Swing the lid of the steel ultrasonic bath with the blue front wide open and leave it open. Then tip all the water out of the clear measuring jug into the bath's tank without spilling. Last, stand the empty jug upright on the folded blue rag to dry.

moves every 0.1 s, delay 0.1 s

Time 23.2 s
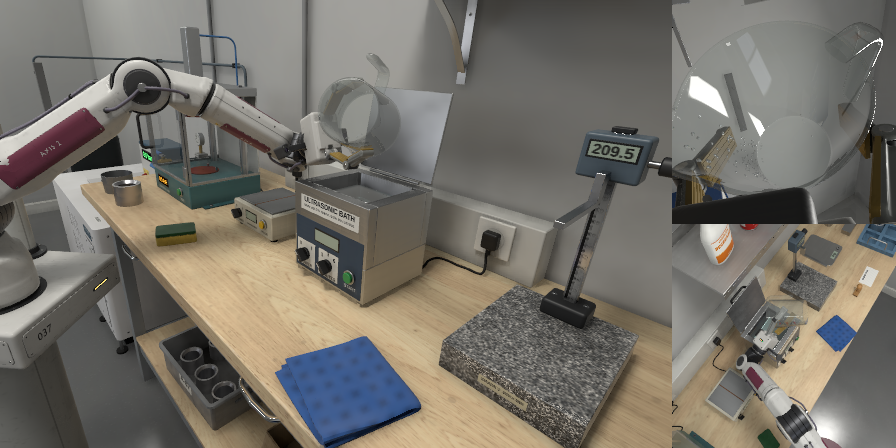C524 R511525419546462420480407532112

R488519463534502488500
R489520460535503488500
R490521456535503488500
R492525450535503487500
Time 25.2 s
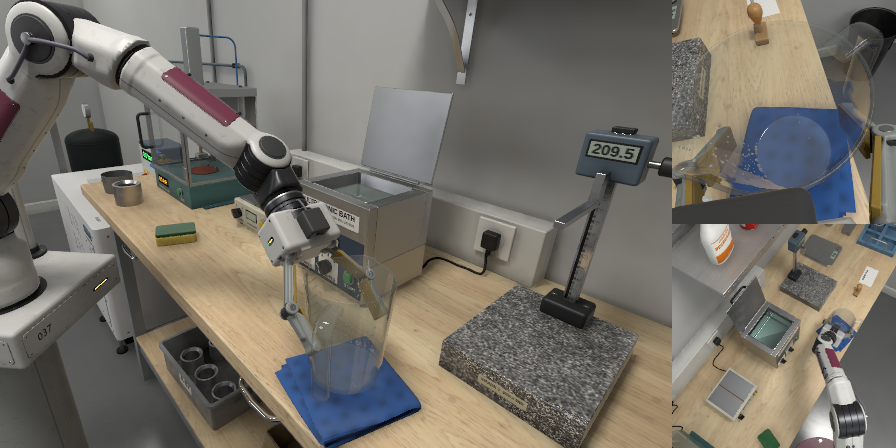C524 R507586355549565442425498434112

R500508500
hold
R499502500
hold
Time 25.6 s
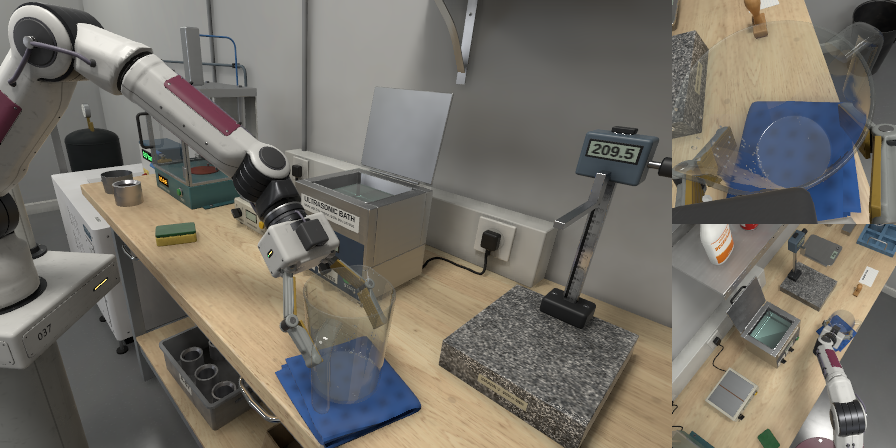C524 R507589355550566443425500434112

hold
R500500500
hold
R500500500500500500531
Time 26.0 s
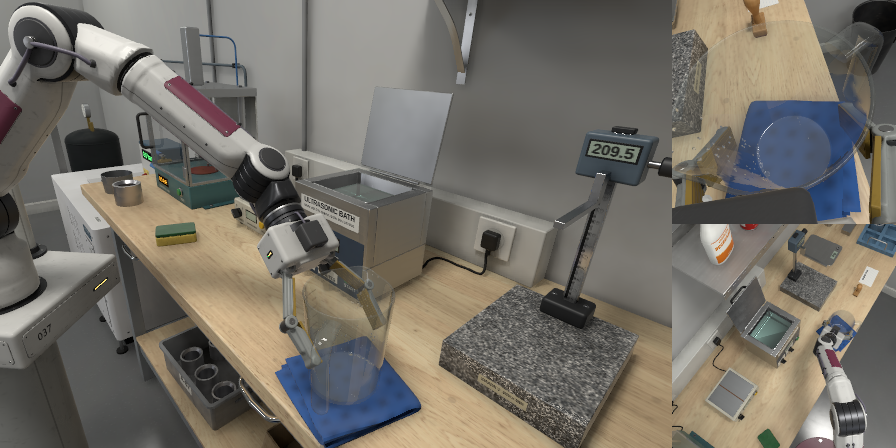C524 R507590355550566443425500434112

hold
hold
hold
hold
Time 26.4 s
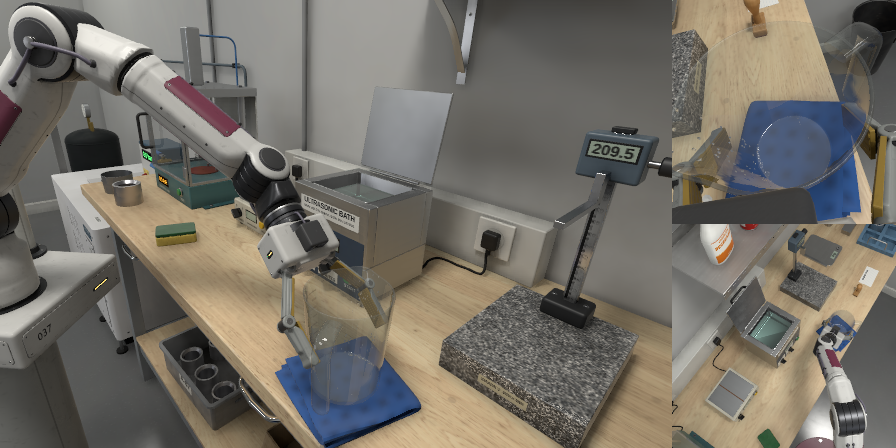C524 R507590355550566443425500434128

hold
hold
R497496503
R493491507
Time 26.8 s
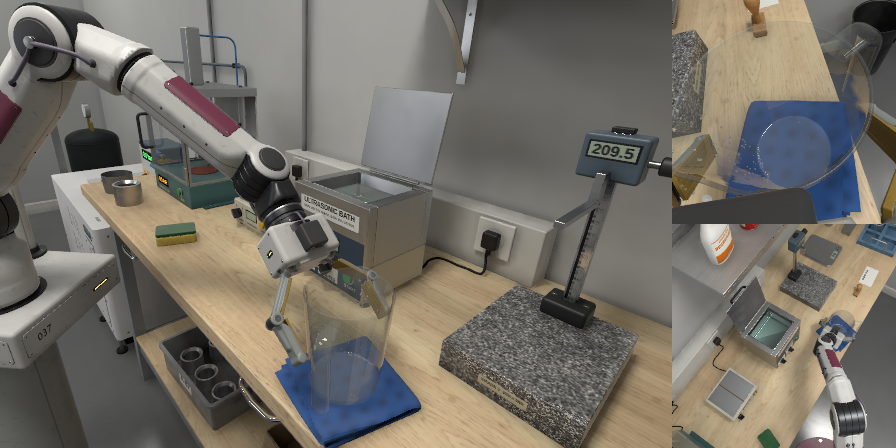C524 R507590355550566443425500434144

R487482515
R481475522
R475467528
R471464531
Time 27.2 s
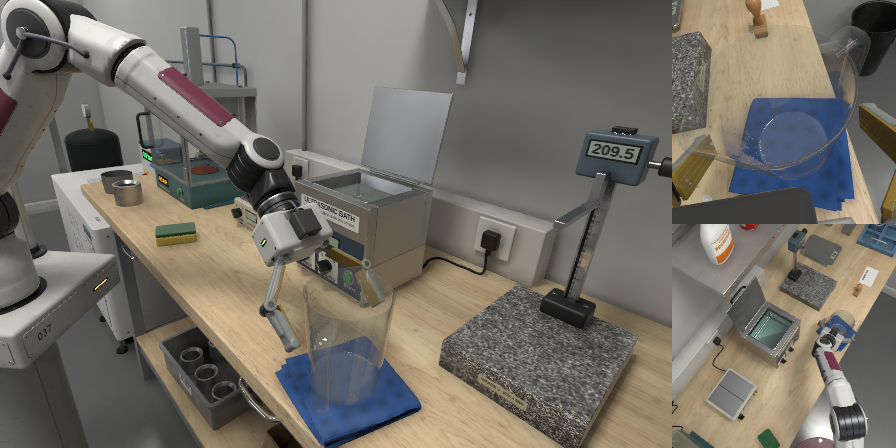C524 R504585359550565443425500434144

R473467528
R478473523
R486483515
hold
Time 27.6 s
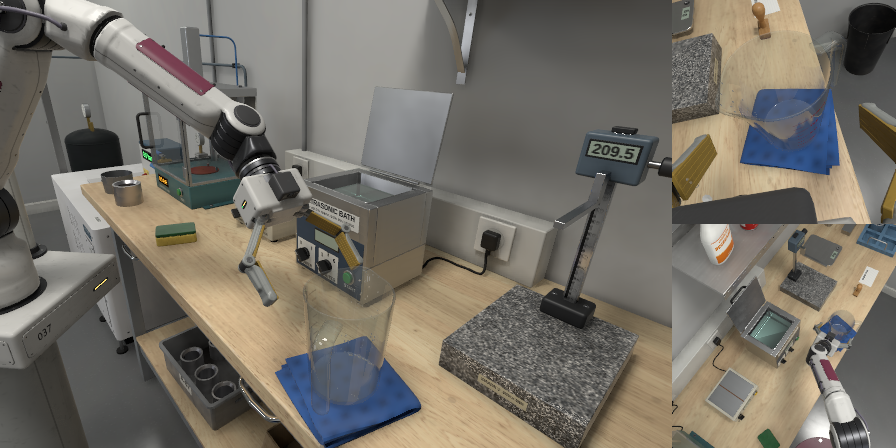C524 R496575368550565443425500434144

R497497503
hold
hold
hold
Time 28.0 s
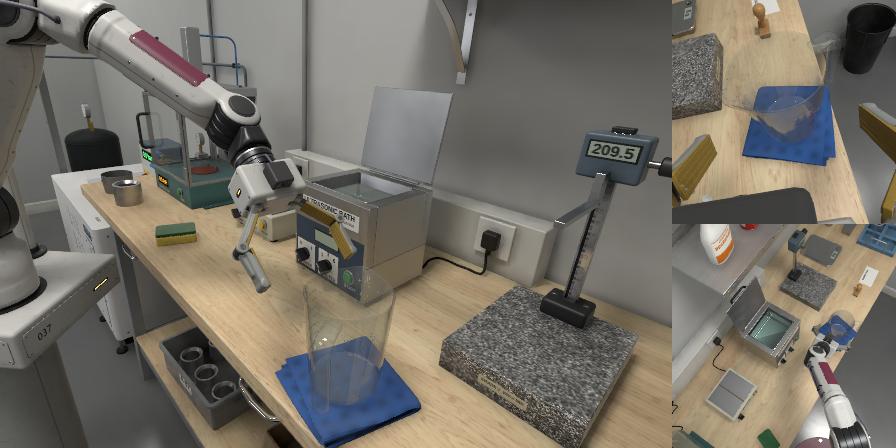C524 R494573370550566443425500434144

hold
hold
hold
hold
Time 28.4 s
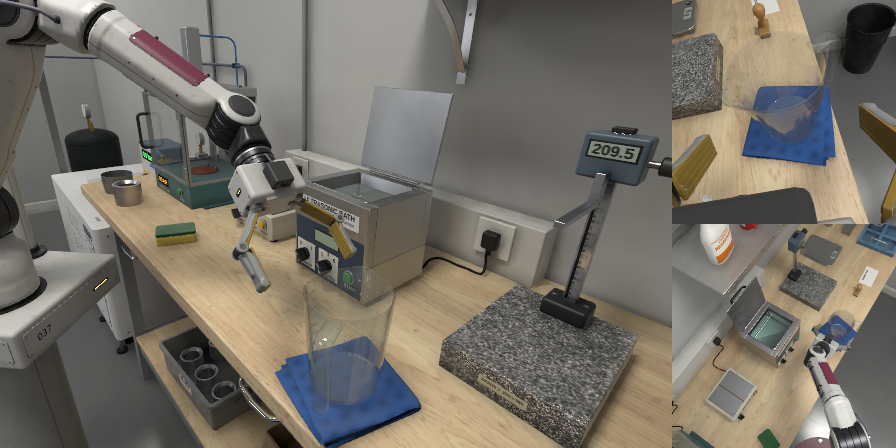C524 R494572370550566443425500434144

hold
hold
hold
hold
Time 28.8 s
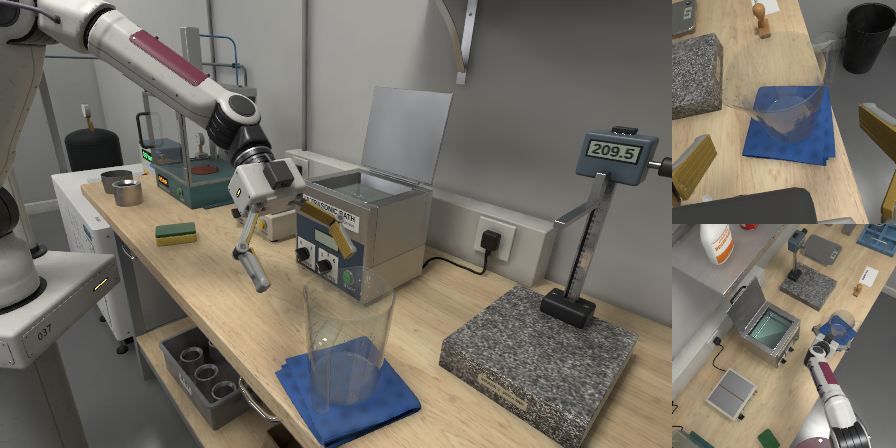C524 R494572370550566443425500434144

hold
hold
hold
hold
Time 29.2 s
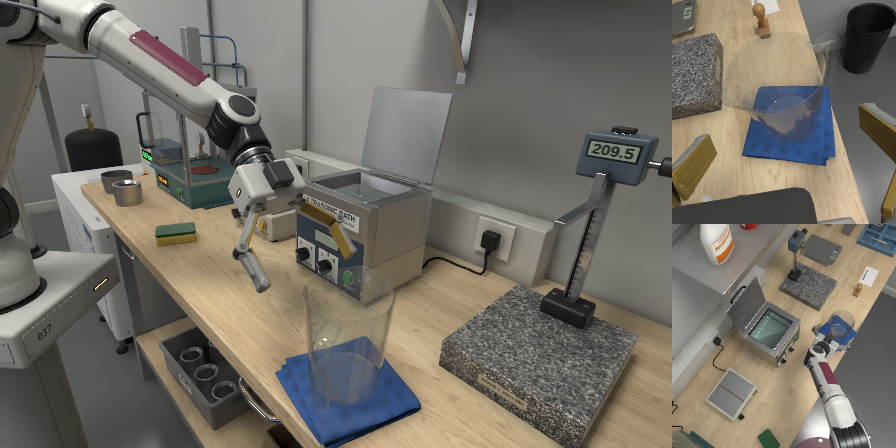C524 R494572370550566443425500434144

done
